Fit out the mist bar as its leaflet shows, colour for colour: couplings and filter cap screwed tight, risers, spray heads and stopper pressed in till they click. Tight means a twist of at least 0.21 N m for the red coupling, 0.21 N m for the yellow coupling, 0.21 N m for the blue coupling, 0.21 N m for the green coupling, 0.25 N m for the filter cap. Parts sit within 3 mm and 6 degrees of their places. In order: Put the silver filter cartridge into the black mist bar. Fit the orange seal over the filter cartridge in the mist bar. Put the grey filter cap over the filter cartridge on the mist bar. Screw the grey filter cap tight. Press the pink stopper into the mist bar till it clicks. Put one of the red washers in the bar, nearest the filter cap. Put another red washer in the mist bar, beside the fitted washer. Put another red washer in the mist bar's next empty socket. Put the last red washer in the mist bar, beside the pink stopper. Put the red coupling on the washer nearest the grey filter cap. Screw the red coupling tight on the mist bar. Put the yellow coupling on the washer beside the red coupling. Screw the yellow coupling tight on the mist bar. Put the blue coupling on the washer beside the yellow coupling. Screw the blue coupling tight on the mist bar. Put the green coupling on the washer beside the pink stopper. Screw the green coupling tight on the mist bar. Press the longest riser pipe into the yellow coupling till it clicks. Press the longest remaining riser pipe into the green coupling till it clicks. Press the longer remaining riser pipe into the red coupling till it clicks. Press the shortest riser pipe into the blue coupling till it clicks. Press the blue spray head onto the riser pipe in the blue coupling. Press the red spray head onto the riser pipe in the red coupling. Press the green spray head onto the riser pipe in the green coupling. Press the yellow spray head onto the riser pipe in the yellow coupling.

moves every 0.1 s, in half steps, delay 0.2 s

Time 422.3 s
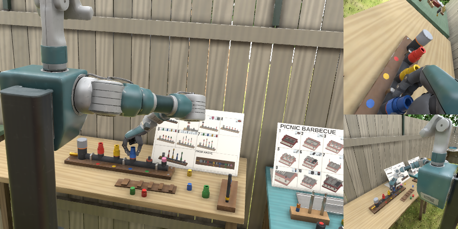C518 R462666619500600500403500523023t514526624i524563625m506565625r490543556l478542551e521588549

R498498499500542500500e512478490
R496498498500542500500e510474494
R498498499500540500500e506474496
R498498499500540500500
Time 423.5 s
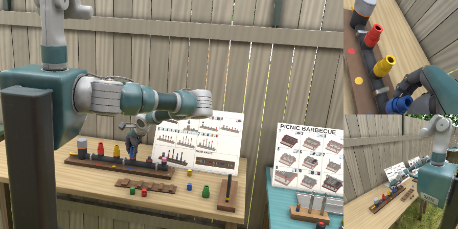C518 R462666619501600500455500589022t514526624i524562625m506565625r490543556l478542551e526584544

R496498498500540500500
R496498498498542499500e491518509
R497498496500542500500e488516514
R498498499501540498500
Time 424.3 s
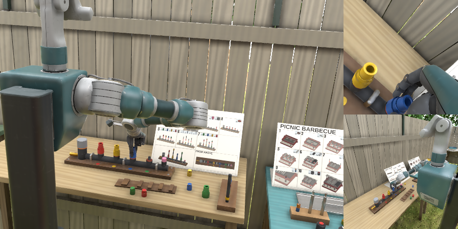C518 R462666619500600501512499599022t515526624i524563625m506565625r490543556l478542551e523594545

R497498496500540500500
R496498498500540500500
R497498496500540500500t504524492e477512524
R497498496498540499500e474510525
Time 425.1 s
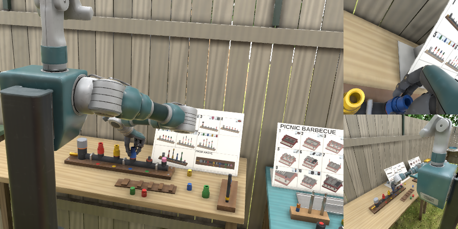C518 R462666620500600500564500577022t516526624i524563625m506565625r490543556l478542551e513601553

R496498498498540499500
R496498498498540499500
R496498498500538500500
R496498498500534500500
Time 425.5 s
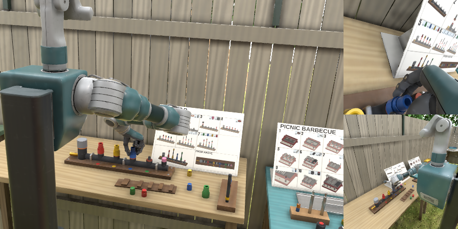C518 R463666620500600500584500555022t516527624i524563625m506565625r490543556l478542551e508605557

R496498498500528500500
R496498498500520500500
R496498498500512500500
hold
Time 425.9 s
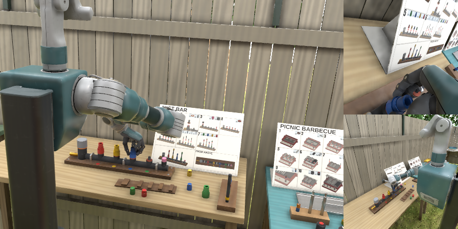C518 R463666620500600500594500533022t516527624i524563625m506565625r490543556l478542551e503608560

hold
Rt502518495i498491498m500489496
Rt500506499i499497500m500496499
Rt500499500i500501500m500501500
Rt500499500m500501500
Rt500498499i500502499m500501499
Rt500498500i500502500m500502500
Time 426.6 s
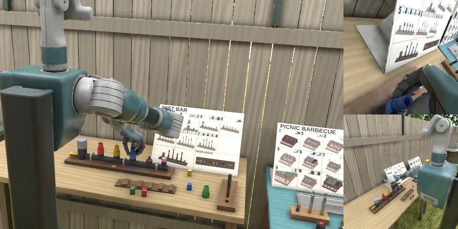C518 R463666620500600500596500528025t516525624i524564626m506566626r490543556l478542551e502609560

Rt500495500i500507500m500505500r500499501l500499501
Rt500497501i499507500m500505500r501497503l501497503
Rt500498500r500498506l501497504
Ri499502500m500501500r500499504l500499504
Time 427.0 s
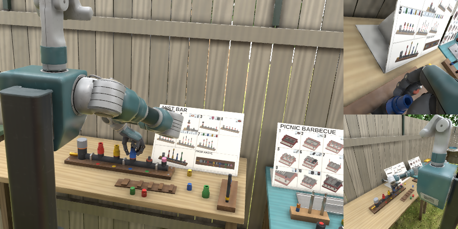C518 R462666620500600500596500528031t515523624i525568626m506570626r490542556l478542551e501609560

Rr500500503l500499503
Ri500499500r500500502
Rr500500502l500500502
Rr500500502l501500502
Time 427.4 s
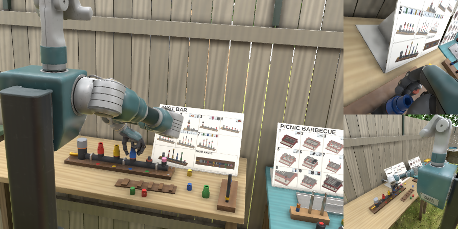C518 R462666620500600500596500528037t515521624i524573626m506573626r490540561l478539556e501609560

Rr500500502
R499498497500498500500r500500502l501500502
R500500496500486500500r500500502e513488497
R501502494500472500500r500500502
R500502496500450500500l500500501
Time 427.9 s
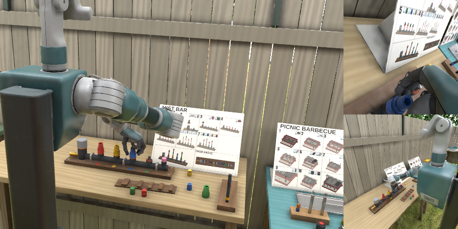C518 R463666619500600500596500529036t515521624i524572625m506573626r490540565l479539558e502609560

R499500497500430500500
R499498497500412500500e560462461
R496498498500402500500e565454452
R496498498500396500500e564452445
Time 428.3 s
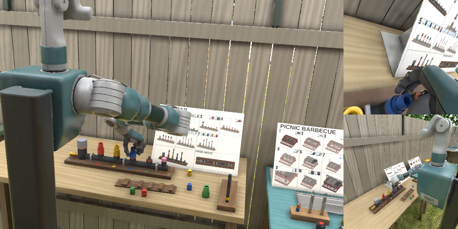C518 R463666619500600500577500564036t515521624i524572625m506573626r490540566l479539560e509605556

R496498498500392500500e559452445
R497500496499392502500e551450452
R496498498501396503500e537446467
R498496499501410503500e523446485
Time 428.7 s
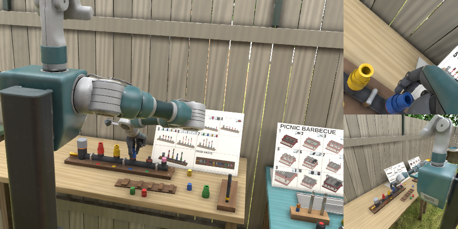C518 R463667619501600499512501599036t515521624i524572625m506573626r490540566l479539560e521595546

R497496501501426503500e511442505
R498498499501436503500e498438521
R499496502501442503500e494440526
R499498502500448500500e490462524
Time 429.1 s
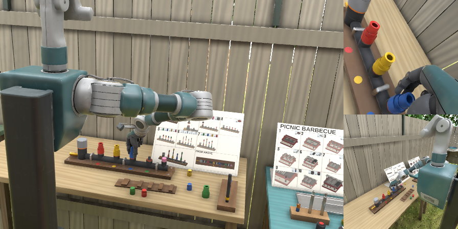C518 R463667618501600499453501588036t515521624i524572625m506573626r490540566l479539560e526584543

R499498502501452498500e496502507
R498496499500454500500e499536493
R497500496500448500500e497560487
R497498496500434500500e487574495
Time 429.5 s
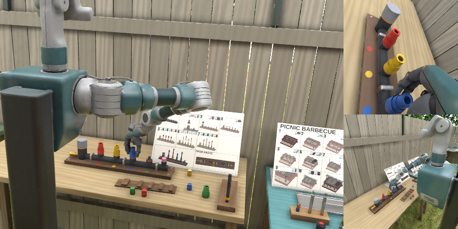C518 R463666619501600500424501565036t515521624i524572625m506573626r490540566l479539560e525577547

R495502497500418500500e474566516
R496500498499406502500e459544542
R496498500500398500500e446522562
R496498500500394500500e434512574
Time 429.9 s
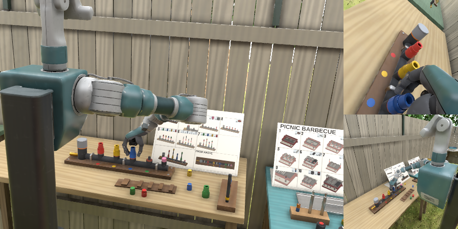C518 R463666619500600500402500521036t515521624i524572625m506573626r490540566l479539560e522590547

R496500498500392500500e426506577
R498498499501392498500e420498574
R498498499499392497500e418490570
R498498499500392496500e418484564
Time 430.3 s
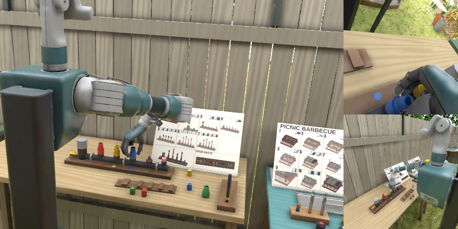C518 R463666619499600500414499449036t515521624i524572625m506573626r490540566l479539560e510593561

R500498500500394496500e427482553
R503496499502410496500e444484537
R503498499500436496500e461490523
R501500498502464496500
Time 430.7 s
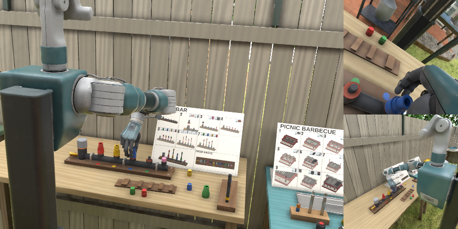C518 R462666619499600500472499404036t515521624i524572625m506573626r490540566l479539560e495591573

R498500499501484498500
R500498500
hold
Ri500498500m500498500
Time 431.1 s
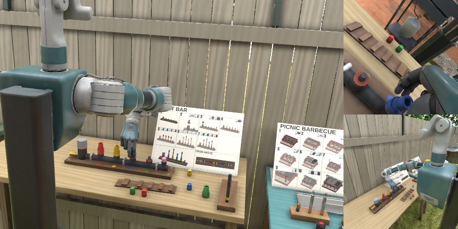C518 R463666619499600500495500400036t515521624i524572625m506573626r490540566l479539560e491589576

Rt500504501i500495500m500494500
Ri500495500
Rt500504500i500495500m500494499
Rt499506500i500494500m500494500
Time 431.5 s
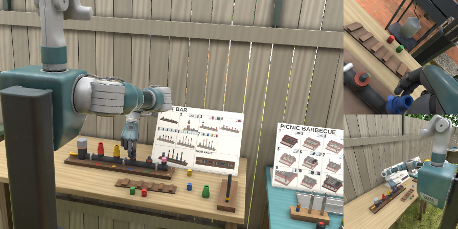C518 R463666619500600500495500400032t516522625i524569626m506569626r490540566l479539560e491589576

Rt499501500m500494500
Ri500494500m501500500
Rt501511497i499496498m500496497r500500499l500500499
Rt502523493i498491497m500491495r500500497l500500498
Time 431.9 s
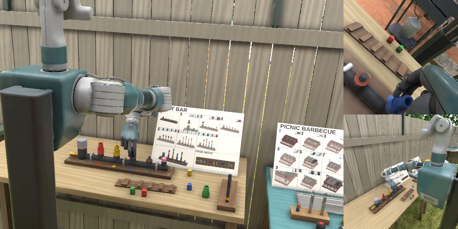C518 R463666619500600500495500400026t515524625i524564626m506565627r490540566l479539560e491589576

Rt503532489i498488495m499486494
Rt502523493i498490497m500489496r500500497l501500497
Rr500500497
Ri498489497m500488496l501501497
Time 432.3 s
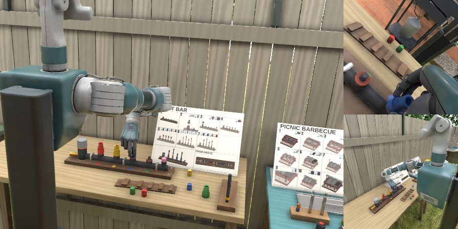C518 R463666619500600500495500400023t515527624i524564625m506566625r490540564l479539558e490589576

Rt502524492r500500497
R497496496
Rm499488495r500501497l500500498
Ri498489496l500500498
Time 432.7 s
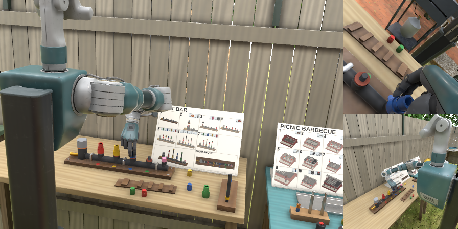C518 R463666619500600500495500400023t515526624i524563626m506565625r490540560l479540555e491589576

Rt502525492r500501497l500500498
Rt502526491i498488496m500487495l500501498
R497498496500502500500t503529489i498487495m500487494r500501498
R497496496500506500500t503531488i498486495m500485494l500501499
R497496496500514500500r499501499
R497496496500522500500r499502499l500501500
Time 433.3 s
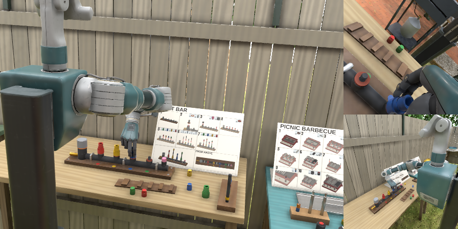C518 R463666619500600500495500400023t515526624i524563625m506565625r490541557l479541551e491589576

R497496496500530500500
R496496496500536500500
R496496496501540498500
R497496496500540500500
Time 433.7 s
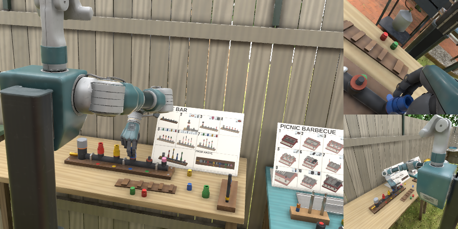C518 R463666619500600500481500402022t515526624i524563625m506565625r490543556l478542551e493590575

R497496496500542500500e520500488
R497496496500542500500
R497496496500542500500
R497496496500542500500
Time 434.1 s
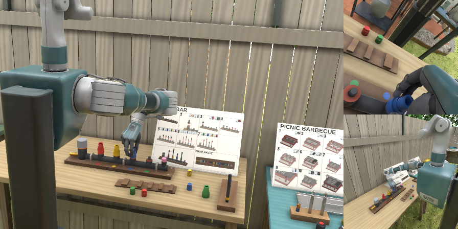C518 R463666619500600500454500411022t515526624i524563625m506565625r490543556l478542551e497591572

R496496496500542500500
R496496496502542501500
R497496496502542501500e530498477
R497496496500542500500
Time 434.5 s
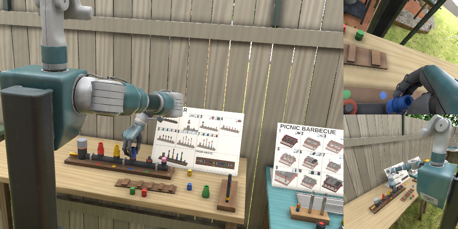C518 R463666619500600500430500428022t514526624i524563625m506565625r490543556l478542551e503592568

R497496496500542500500
R496496496500542500500
R496496496500542500500t506531488m500485493
R496496496500542500500
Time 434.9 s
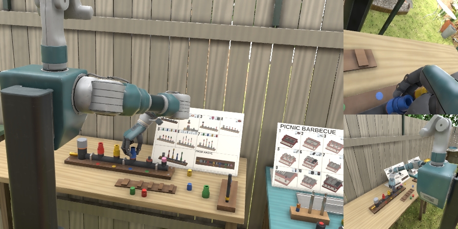C518 R463666619500600500413500451022t514526624i524563625m506565626r490543556l478542551e509592562

R497498496500542500500e527496473
R497496496500540500500e526492475
R497496496500540500500
R497496496500542500500
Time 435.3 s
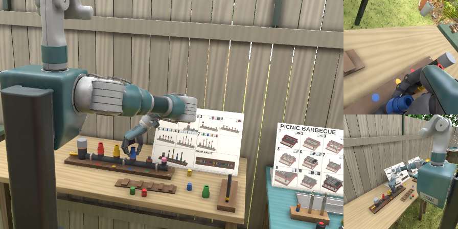C518 R462666619500600500402500479022t514526624i524563625m506565625r490543556l478542551e515592556

R496496496500542500500
R496496496502542501500
R497496496502542501500
R496496496500542500500e516484481
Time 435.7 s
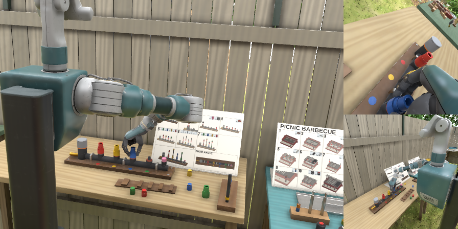C518 R462666619500600500400500508022t514527624i524563625m506566625r490543556l478542551e519591551

R496496496500542500500
R497496496500542500500t507530489m499483493
R497496496500542500500
R497496496500542500500
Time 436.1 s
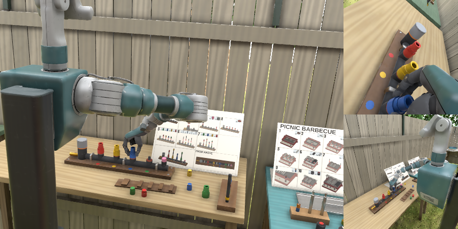C518 R462666619500600500407500536022t514527624i524563625m506566625r490543556l478542551e523588547

R496496496500542500500
R496496496500542500500
R496496496501540498500e504482502
R496498496501540498500
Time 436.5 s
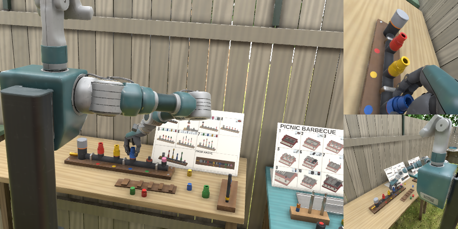C518 R462666619500600500421500562022t515527624i524563625m505566625r490543556l478542551e525584544

R496496496500542500500
R497496496500542500500
R497498496500542500500
R497496496500542500500i497484494
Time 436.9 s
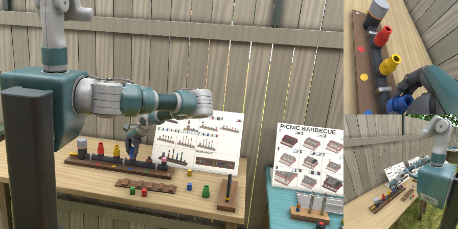C518 R462666619500600500442500582022t515528624i524564625m505566626r490543556l478542551e526583543

R497496496500542500500
R496496498500542500500
R495496497500542500500
R496496496500542500500
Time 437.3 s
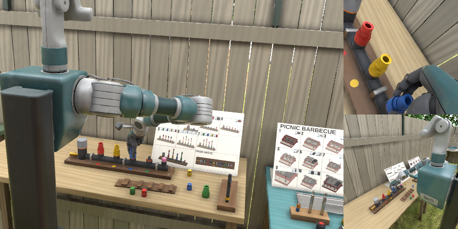C518 R462666619500600500468500595022t517528624i524564625m505566626r490543556l478542551e526589541

R496496496500542500500e487516512
R496496496500542500500
R496496496501540498500
R497496496500540500500
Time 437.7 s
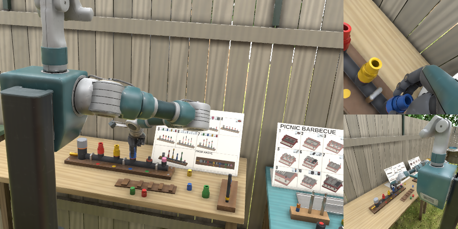C518 R462666619500600500498500600022t517528624i524565625m505566626r490543556l478542551e524594542

R496496498500542500500
R496498498498542499500
R496496498498542499500t503528489
R497496496500542500500e477512524
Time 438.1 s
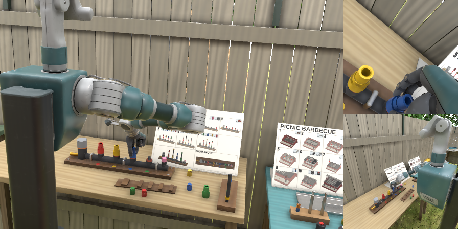C518 R462666619500600500526500597022t516528624i524565625m505566626r490543556l478542551e521598545

R499496497500542500500
R499496497501542498500
R499496497499544497500t508529489m500482492
R500496496498544499500
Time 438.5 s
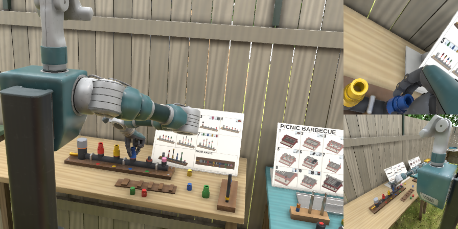C518 R462666619500600500552500585022t513528624i524564625m506566626r490543556l478542551e516601550

R500496496500544500500
R500496496500544500500e471512521
R500496496498544499500t513529489m498481491
R503496495498544499500
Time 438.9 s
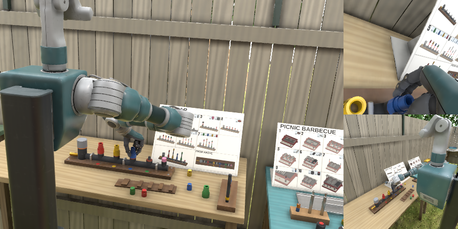C518 R462666620500600500574500567022t510528624i525563625m507567626r490543556l478542551e510606554

R501496494498544499500t516529489
R501496494498540499500
R502496492498534499500t518529489
R502496492500528500500t520529488
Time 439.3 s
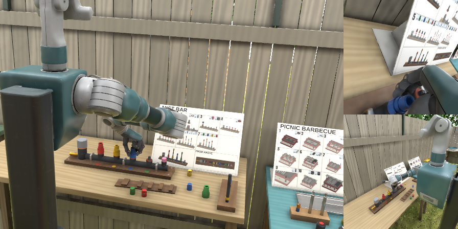C518 R462666620500600500590500543021t508529623i525562625m506567626r490543556l478542551e504609558

R502496492498522499500
Rt522530488
hold
Ri495482493m500487494
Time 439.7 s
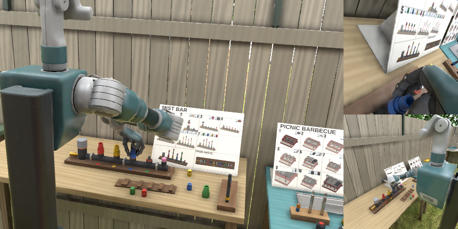C518 R462666620500600500596500527021t508528623i525563625m506566625r490543556l478542551e501611559

hold
hold
Rt514529489i497482494m501490496
Rt508513497i498492498m501495498
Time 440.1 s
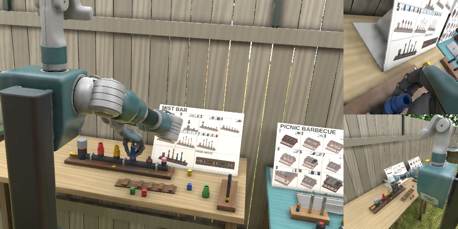C518 R463666619500600499597500526021t512528624i524565625m504562624r490543556l478542551e501611559

Rt500499500i501500500m500501500
Ri499501500
Rt501498500i500502500m499501500
Rt502498500i499502500m500502500
Rt502497500i500504500m500503500
Rt503493500i499507500m501509500r500498504l501498503
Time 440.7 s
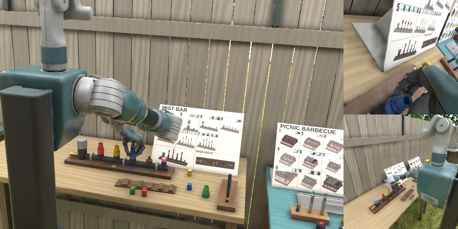C518 R463666619500600499597500525025t510525624i525567626m504565624r490543556l478542551e500611559

Rt503495500i499505500m501510500l500499503
Rt502498500m502507500r500498507l501498506
Rm501501500r500500504l500499504
Rm501498501r500500502l500500503
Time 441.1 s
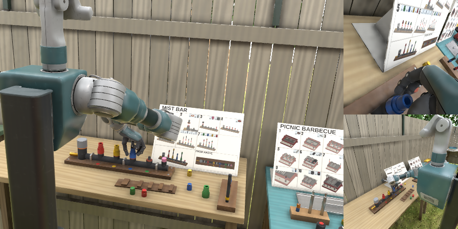C518 R462666619500600499597500524038t513520624i524573626m505572625r490541559l479541553e500611560

Rt501501501r500500502l500500502
Rt501500500r500500502
Rl501499502
Rr500500502
hold
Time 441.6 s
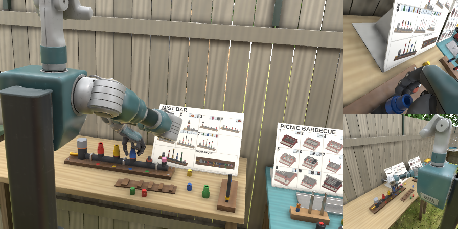C518 R462666619500600499597500524038t515520625i523573626m506573626r490541564l479540558e500611560

hold
R498500499r500499501
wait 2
R496490498t500499501i500501500m500501500
R496480498t500498501i500502500m500502500
R498464499t500498500e507480508
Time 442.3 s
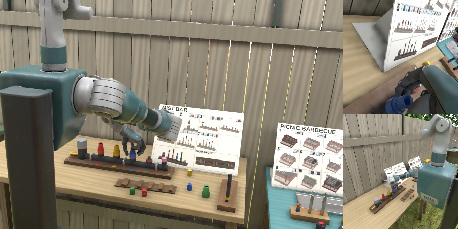C518 R463666619500600499597500524038t515520624i523573626m506573626r490540566l479539559e500611560

R500452500e513464513
R504442496e521446515
R513442488500498500500e530434511
R530454477500490500500e549430491
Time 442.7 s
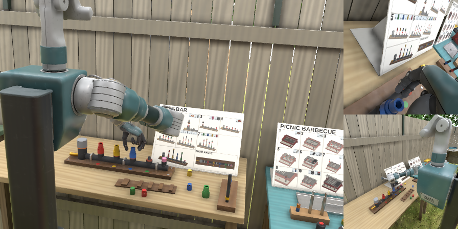C518 R463658619500600500597500524042t515518624i524575626m506575626r490540566l479539559e502607561

R547474465500480500500e564442465
R562492453500474500500e574460438
R570502446500472500500
R574504446500470500500
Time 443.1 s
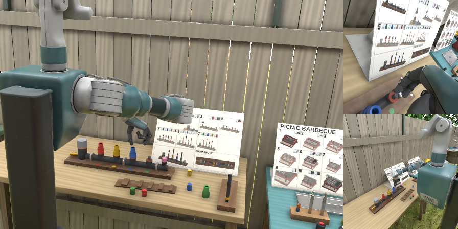C518 R470651614500600500594500533042t515518624i524575626m506575626r490540566l479539559e511594559

R573506447500470500500
R573506447500472500500
R573508447500472500500
R574508446500472500500
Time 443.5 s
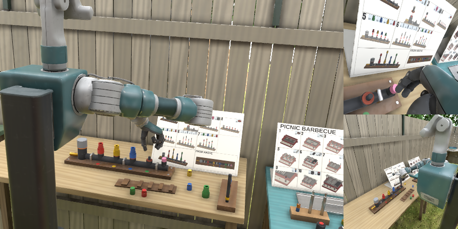C518 R486652603500600500585500552042t515518624i524575626m506575626r490540566l479539559e526589541

R574506446500472500500
R574506446500472500500
R573508447500472500500
R573508447501472498500
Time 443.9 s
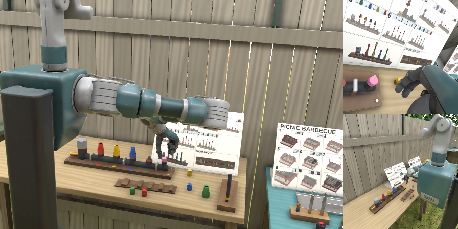C518 R502654592500600500573500569042t515518624i523575626m506575626r490540566l479539559e536583517

R574508446501472498500
R574506446500472500500
R573506447502472501500
R573506447502472501500
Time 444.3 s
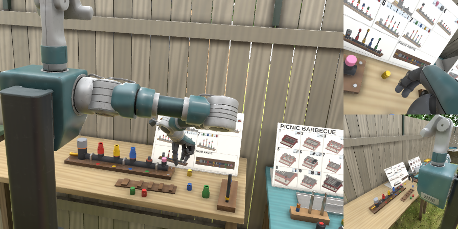C518 R518656581501600500557500582042t515518624i523575626m506575626r490540566l479539559e538576495

R572510447500472500500
R564518454500474500500
R553530462500476500500e493490474
R540542473500484500500
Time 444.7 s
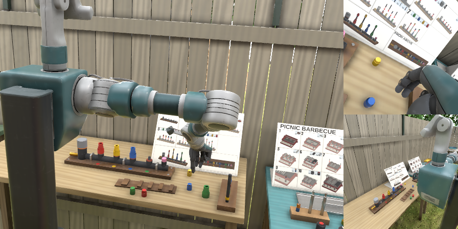C518 R534658571500600500539500592042t515518624i523575626m506575626r490540566l479539559e535568478

R529550483
R513556491
R505556494
R502550496
